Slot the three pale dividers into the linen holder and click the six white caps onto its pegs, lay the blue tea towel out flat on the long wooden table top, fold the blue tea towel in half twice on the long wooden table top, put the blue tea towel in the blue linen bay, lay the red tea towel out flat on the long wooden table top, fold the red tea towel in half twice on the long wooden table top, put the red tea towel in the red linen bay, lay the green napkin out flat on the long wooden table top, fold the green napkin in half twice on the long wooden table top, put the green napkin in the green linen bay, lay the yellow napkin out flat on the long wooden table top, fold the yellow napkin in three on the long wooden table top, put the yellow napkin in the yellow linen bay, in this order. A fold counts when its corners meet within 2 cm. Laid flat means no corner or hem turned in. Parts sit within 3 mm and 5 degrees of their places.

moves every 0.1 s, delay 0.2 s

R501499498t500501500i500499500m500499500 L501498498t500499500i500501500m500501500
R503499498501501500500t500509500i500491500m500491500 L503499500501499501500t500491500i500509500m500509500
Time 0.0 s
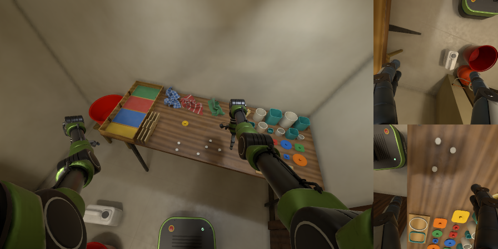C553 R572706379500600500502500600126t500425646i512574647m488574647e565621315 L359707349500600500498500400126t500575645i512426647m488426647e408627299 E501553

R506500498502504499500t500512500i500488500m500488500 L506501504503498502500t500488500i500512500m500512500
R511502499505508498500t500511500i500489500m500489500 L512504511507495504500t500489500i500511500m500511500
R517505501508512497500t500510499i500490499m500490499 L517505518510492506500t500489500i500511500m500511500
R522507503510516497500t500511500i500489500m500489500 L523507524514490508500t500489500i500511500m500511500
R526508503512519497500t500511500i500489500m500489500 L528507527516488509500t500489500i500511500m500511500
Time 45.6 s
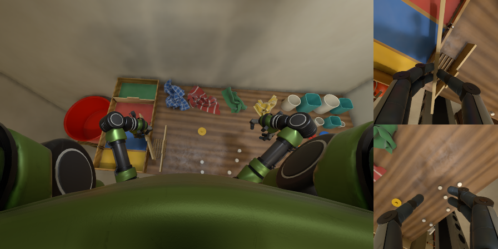C568 R593677314500600500572500430044t500468646i512530647m488530647e549648242 L444690315501600500592499538001t500509644i512491646m488491646e456646228 E500569

L477499518500480500500
L476500517500480500500
L477501516500480501500
L477502516500480501500
L478502516499480501500
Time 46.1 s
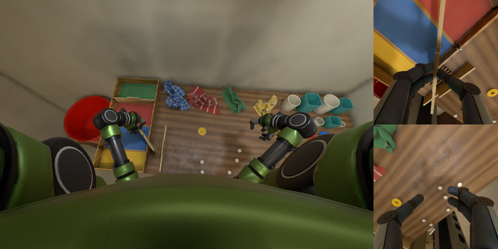C568 R593677314500600500572500430044t500468646i512530647m488530647e549648242 L435690322501600499579500562001t500509644i512491646m488491646e455647233 E500569

L478502516499480501500
L478501516498480501500
L479502516498480502500
L479502516499480502500
L479502516499480502500
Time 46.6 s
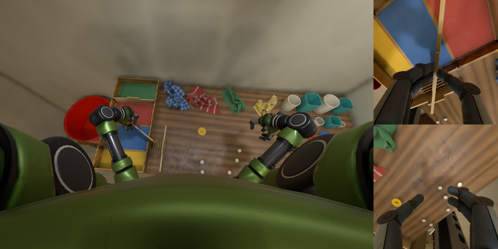C568 R593677314500600500572500430044t500468646i512530647m488530647e549648242 L426691328500600498559502580001t500509644i512491646m488491646e453648239 E500569

L478502516499480501500t500479489i500520490m500520490
L478502516499480501500
L478502516498480501500
L478502516498480501500
L480502515498481501500
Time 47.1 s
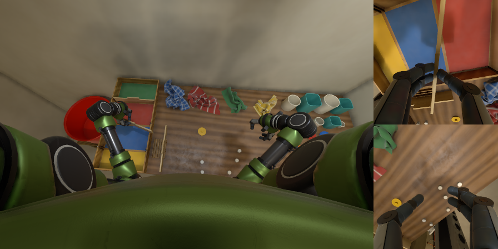C568 R593677314500600500572500430044t500468646i512530647m488530647e549648242 L418692335499600495536505593001t500509644i512491646m488491646e450649245 E500569

L482504514499482501500
L486505511499486501500
L490507507500490501500
L493507504500494501500
L497506501
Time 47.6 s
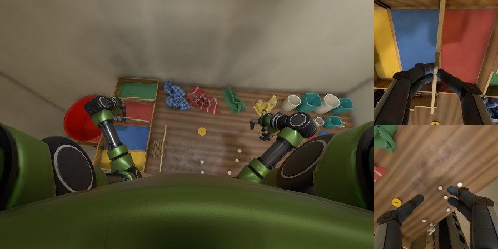C569 R594681309500600500571500429044t500468646i512530647m488530647e549652238 L412698338500600493513507599001t500509644i512491646m488491646e448653248 E500569

L499504500
L500502499
hold
hold
hold
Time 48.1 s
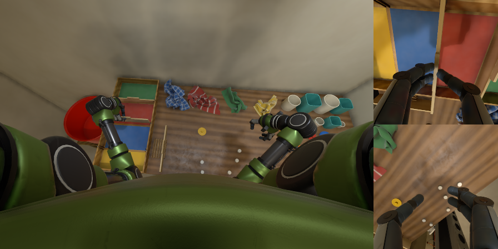C569 R594681309500600500571500429044t500468646i512530647m488530647e549652238 L411700340500600492508508599001t500509644i512491646m488491646e447653249 E500569

L500500499
L501501499
L501503499500500501500
L501505498
L501506498
L501507498
L500508498
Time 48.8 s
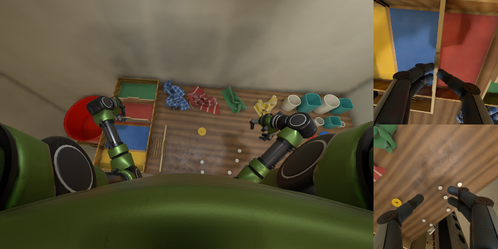C569 R594681309500600500571500429044t500468646i512530647m488530647e549652238 L411701340499600492508508599001t500509644i512491646m488491646e447653249 E500569

L500508499
L500508499
L501508499
L500508499
L500507499m500521489
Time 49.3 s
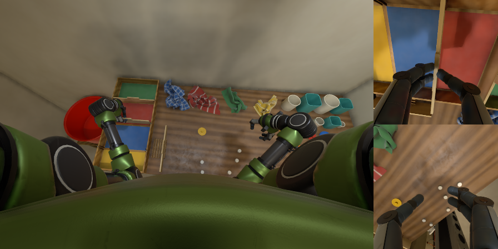C569 R594681309500600500571500429044t500468646i512530647m488530647e549652238 L411704339499600492508508599001t500509644i512491646m488491646e448653249 E500569

L500505499
L500503499
L500502499
hold
hold
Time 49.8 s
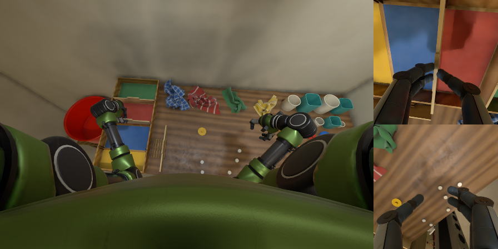C569 R594681309500600500571500429044t500468646i512530647m488530647e549652238 L411707339499600492508508599001t500509644i512491646m488491646e448653248 E500569

hold
L500500499
L500501499
L500504499
L500506500
L500508500
L500509500
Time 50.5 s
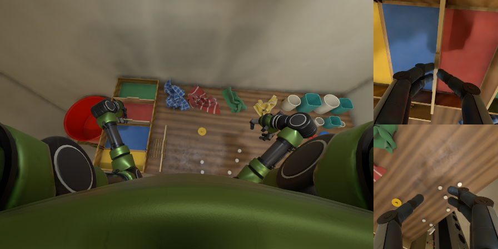C569 R594681309500600500571500429044t500468646i512530647m488530647e549652238 L411708339499600492508508599001t500509644i512491646m488491646e448653248 E500569

L500511499
L501511499
L501511499
L501510499
L500510499t500480490i500521489
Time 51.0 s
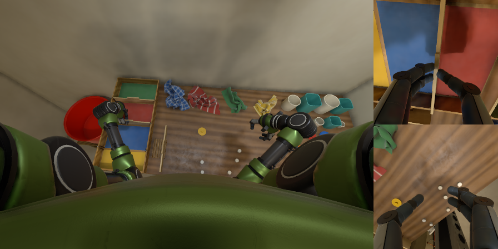C569 R594681309500600500571500429044t500468646i512530647m488530647e549652238 L411712339499600492508508599001t500509644i512491646m488491646e448653249 E500569

L500509499
L500508499
L500505499
L500504499
hold
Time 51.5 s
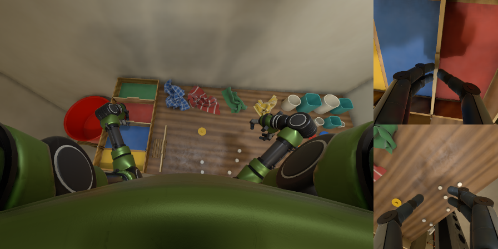C569 R594681309500600500571500429044t500468646i512530647m488530647e549652238 L411716340499600492508508599001t500509645i512491646m488491646e448653249 E500569

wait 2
Lt500489495i500511495m500511495
Lt500501500i500501500m500501500
Lt500502500i500499500m500499500
Lt500503500i500498500m500498500
Lt500503500i500496500m500496500
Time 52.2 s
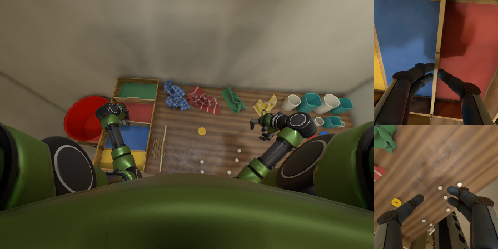C568 R593677314500600500572500430044t500468646i512530647m488530647e549648243 L409712342499600493506507600003t500510645i512490646m488490646e447649252 E500569

R500499499 Lt500507500i500492500m500492500
Lm500492500
Lm500495500
hold
Lt500501500
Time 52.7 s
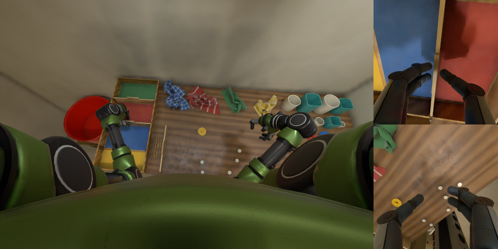C569 R594681309500600500571500429044t500468646i512530647m488530647e549652238 L411717339499600492508508599017t500517645i512483646m488483646e448653249 E500569

Lt500501501
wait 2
L499496499
L499491498
L500483498
L501477498500501500500
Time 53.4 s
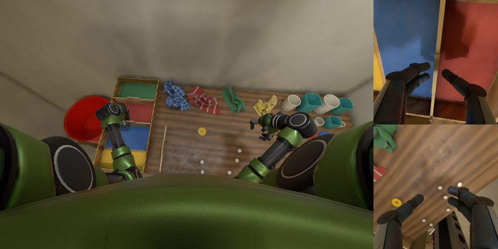C569 R594681309500600500571500429044t500468646i512530647m488530647e549652238 L411717339499600492508508599022t500520646i512481646m488481647e447653249 E500569

L505475496500504500500
L510477493501507500500
L517482488501513499500
L523487484502517499500
L528491481502521498500
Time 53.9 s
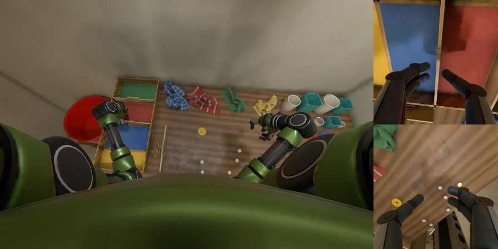C569 R594681309500600500571500429044t500468646i512530647m488530647e549652238 L412709338498600493512507599022t500520646i512481646m488481647e448653247 E500569

L530494480502523498500
L530495480502524498500
L529495480502524498500
L529496479502524498500
L529496479502524499500
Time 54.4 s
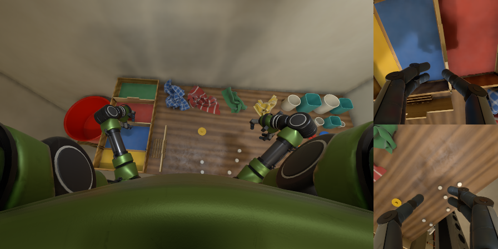C568 R593677314500600500572500430044t500468646i512530647m488530647e549648242 L421702334498600496538504592022t500520646i512481646m488481647e451649243 E500569

L530496479502524499500
L530495478502524498500
L530496479502524498500
L531497478501524498500
L531499478501524499500
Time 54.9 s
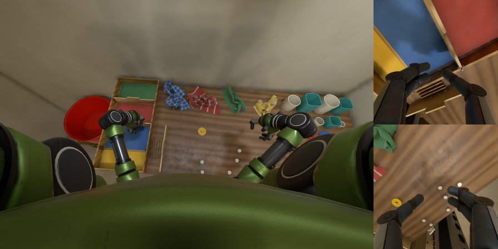C568 R593677314500600500572500430044t500468646i512530647m488530647e549648242 L433700326499600499566501575022t500520646i512481646m488481647e454648235 E500569

L532500476500524499500
L531501476500524499500
L531501477500524499500
L531501478500524499500
L531502477500524500500
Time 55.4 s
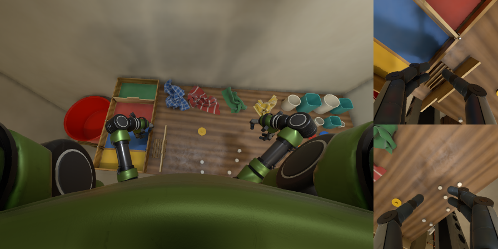C568 R593677314500600500572500430044t500468646i512530647m488530647e549648242 L445700318500600500586500551022t500520646i512481646m488481647e455646227 E500569

L531502477500524500500
L531503477500524500500
L530504477500523499500
L529505477500523499500
L525509479500520499500
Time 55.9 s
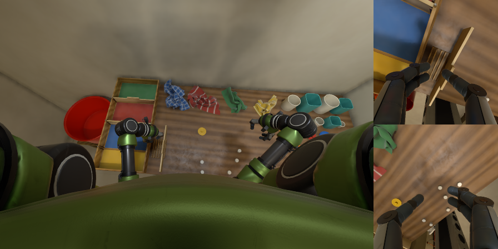C568 R593677314500600500572500430044t500468646i512530647m488530647e549648242 L457701310499600501598501521022t500520646i512481646m488481647e452644221 E500569

L521512482499517500500
L515517488499512500500
L509521493500508500500
L504522497500505499500
L501521498
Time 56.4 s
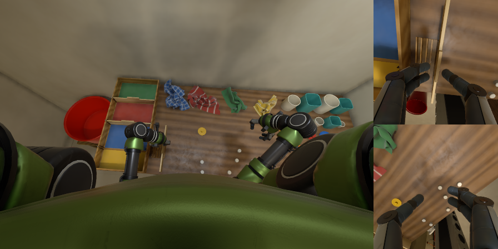C568 R593677314500600500572500430044t500468646i512530647m488530647e549648242 L466705303499600500600501497022t500520646i512481646m488481647e447643218 E500569

L500516499
L500511499500500500500
L500506500
L500503500
hold
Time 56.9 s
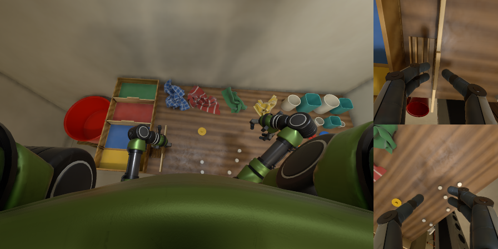C568 R593677314500600500572500430044t500468646i512530647m488530647e549648242 L467712303500600500600500494022t500520646i512481646m488481647e447643218 E500569

hold
hold
Lt500495500i500504500m500504500
Lt500494500m500505500
Lt500494500i500505500
Lt500494500i500505500m500505500
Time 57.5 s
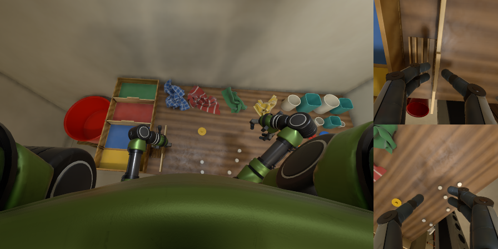C568 R593677314500600500572500430044t500468646i512530647m488530647e549648242 L467713303500600500600500494018t500518646i512483646m488483647e447644219 E500569

Lt500494500i500505500m500505500
Lt500494500i500505500m500505500
Li500505500m500505500
Lt500495498i500503499m500504499
Lt500485492i500510495m500511495
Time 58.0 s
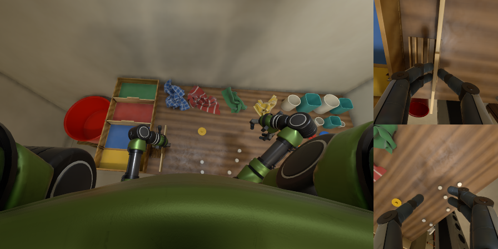C568 R593677314500600500572500430044t500468646i512530647m488530647e549648242 L467712303500600500600500494005t500510646i512488647m488489647e447644219 E500569

Lt500477486i500516491m500517491
Lt500475485i500519491m500519490
Li500519491m500520490
Lt500477487
hold
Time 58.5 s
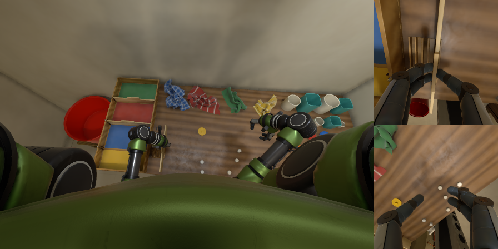C568 R593677314500600500572500430044t500468646i512530647m488530647e549648242 L467713303500600500600500494001t500508645i512489646m488489647e447644219 E500569

hold
R500498499 L500497499
R500492499e500492500 L500491499e500492500
R500482499e500483500 L500482499e500483500
R500473500e501475501 L500473500e500475500
R500466500e502472502 L500466500e500471500
R500466499e501471501 L500466500e500471500
R500468499e501471501 L500468499e500471500
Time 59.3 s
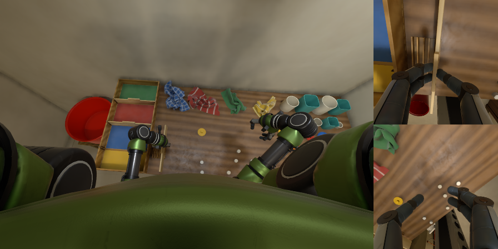C569 R588680311500600500571500430044t500468646i512530647m488530647e545653239 L462715300500600500600500494001t500508645i512489646m488489647e442648215 E500569

R499471499e500471500 L500471499e500471500
R499473499e499471499 L500473499e500471500
R499477499e498471498 L500477499e500471501
hold
hold
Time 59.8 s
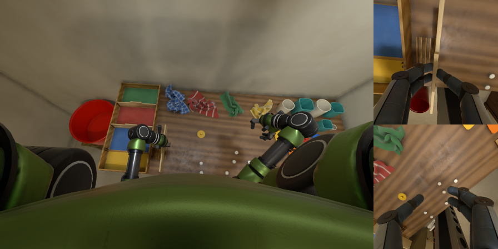C569 R591677312500600500571500429044t500468646i512530647m488530647e547651241 L466713302500600500600500493001t500508645i512489646m488489647e444646218 E500569

hold
hold
hold
B496500500
B483500500
Lt500478488i500520491m500521490 B468500499
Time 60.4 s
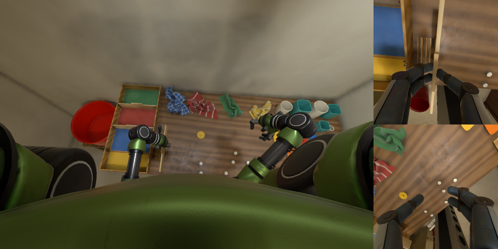C569 R590682311500600500571500430044t500468646i512530647m488530647e546653240 L464718300500600500600500494001t500508645i512489646m488489647e444649216 E500569

B459500499
R500497491 B461500499
L499498496 B473500500
hold
hold
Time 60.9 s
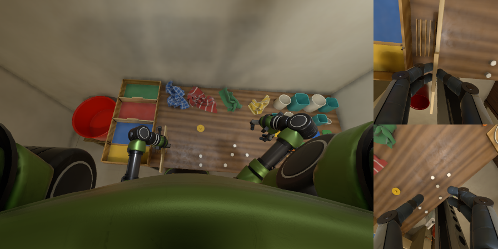C569 R596683305500600500570500429044t500468646i512530647m488530647e550655235 L470719297500600500600500492001t500508645i512489646m488490647e448650213 E500569

L500503513
hold
hold
hold
hold
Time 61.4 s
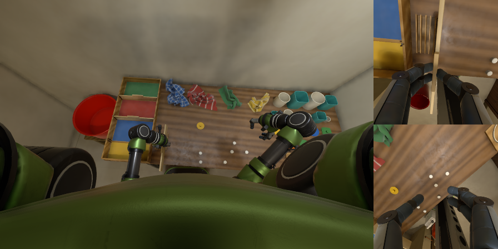C569 R590682311500600499571499430045t500468646i512530647m488530647e545653237 L464717301500600499600500493001t500508645i512489646m488490647e443648215 E500569

hold
hold
hold
hold
hold
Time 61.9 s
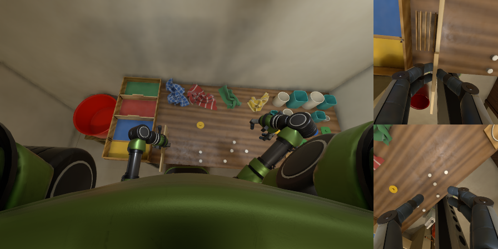C568 R590681315500600500571500430045t500468646i512530647m488530647e546652244 L464716305500600500600500493001t500508645i512489646m488490647e443648222 E500569

hold
hold
R505499496500502500500 L497499500500498500500
R512499496500504500500 L494499503500496500500
R523498494500508500500 L489499507500492500500
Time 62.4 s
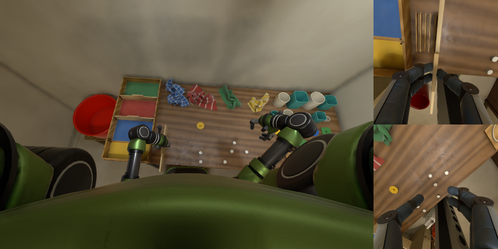C569 R592682311500600500572500430045t500468646i512530647m488530647e548653240 L466717300500600500600500494001t500508645i512489646m488490647e446649216 E500569

R533497492500512500500 L484499510500489500500t500479488i500520490m500522489
R542496488500515500500 L480499513500485500500
R549496485500518500500 L476500514500483500500
R553496483500519500500 L474500515500482500500
R555496481500520499500 L473499516500481501500
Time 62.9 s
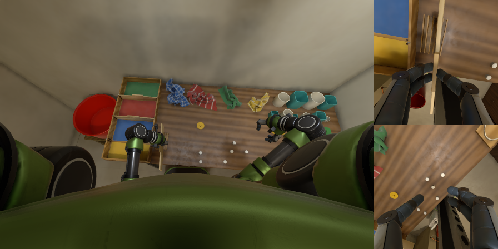C569 R601681310500600500564500423045t500468646i512530647m488530647e550654243 L462717303500600500600500504001t500508645i512489646m488490646e449649217 E500569

R556496481500520499500 L472499517500481501500
R556497481499520499500 L472499518501480501500
R555496483499520499500 L472499517501480500500
R555496484499520499500 L472498516501480500500
R555495484500520499500 L472498515500481500500
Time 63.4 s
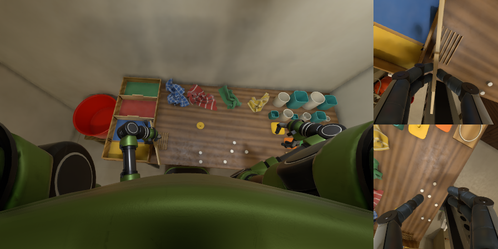C569 R622680303499600500541500409045t500468646i512530647m488530647e558654250 L451717309500600500596500529001t500508645i512490646m488490646e453650221 E500569

R554496484500519499500 L473498515500481501500
R551497485500518499500 L473499513500481501500
R547497486500517499500 L473499511500481501500
R538497489500514499500 L473499507499481501500
R528497492500510499500 L474499503499481501500
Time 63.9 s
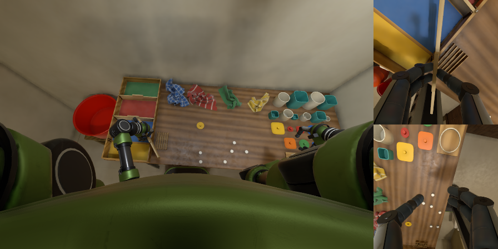C569 R643679298500600500517500401045t500468646i512530647m488530647e570653254 L441717316500600500585500553001t500508645i512490646m488490646e455651226 E500569

R516497495500506500500 L474500499499480501500
R507498497 L475501497499480501500
L474501496499480501500
L474501496499481501500
L474501496498481501500
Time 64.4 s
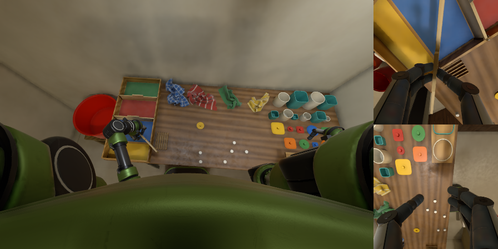C569 R654678295500600500503500400045t500468646i512530647m488530647e577652255 L431717317500600499568501573001t500508645i512490646m488490646e456652228 E500569

L474501496498481501500
L474501496498481502500
L473500496499481502500
L474501496499481502500
L473501496499480501500
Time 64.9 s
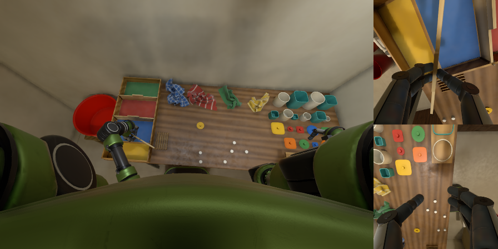C569 R654678295500600500503500400045t500468646i512530647m488530647e577652255 L421718316499600496547504588001t500508645i512490646m488490646e458652229 E500569

L474502496498480501500
L473501497498481501500
L476501497499482501500t500479489m500522488
L478502497499484501500
L483504497499488501500
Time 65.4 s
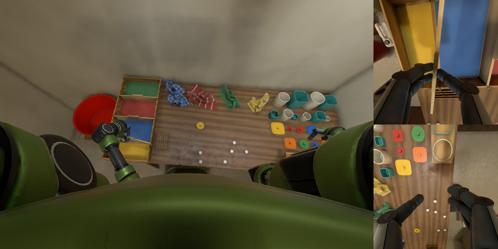C569 R654678295500600500503500400045t500468646i512530647m488530647e577652255 L411718314499600494523506597001t500508645i512490646m488490646e459652232 E500569

L488505498499491501500
L493506498
L496505499
hold
hold
